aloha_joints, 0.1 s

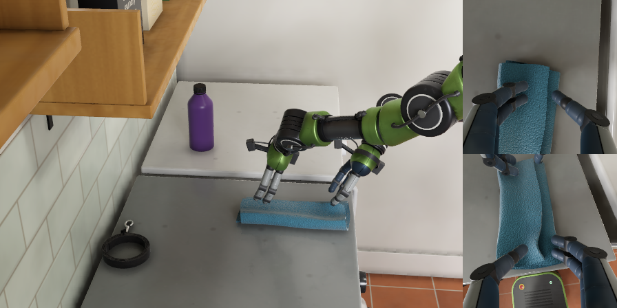R joints 6 -18 102 51 -63 64, 455 -172 53, 50 2 -86, -10 -99 -8, 36, tips 0 -27 145, 12 26 147, -12 26 147. L joints -34 39 31 41 -38 90, 632 -174 54, 34 -2 -94, -1 -100 2, 37, tips 0 27 145, 12 -27 146, -12 -26 146. Torso joints 794. Camera 545 1277 970, 10 -87 -49, -99 -11 -1
[-0.590, 0.674, 0.545, 0.722, -0.668, 1.569, 0.29, 0.000, 0.027, 0.145, 0.012, -0.027, 0.146, -0.012, -0.026, 0.146, 0.097, -0.318, 1.776, 0.886, -1.101, 1.122, 0.29, 0.000, -0.027, 0.145, 0.012, 0.026, 0.147, -0.012, 0.026, 0.147, 0.794]

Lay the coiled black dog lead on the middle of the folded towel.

[-0.599, 0.636, 0.694, 0.683, -0.745, 1.653, 0.29, 0.000, 0.027, 0.145, 0.012, -0.026, 0.147, -0.012, -0.026, 0.146, 0.113, -0.325, 1.883, 0.801, -1.177, 1.227, 0.29, 0.000, -0.028, 0.145, 0.012, 0.026, 0.147, -0.012, 0.026, 0.146, 0.794]
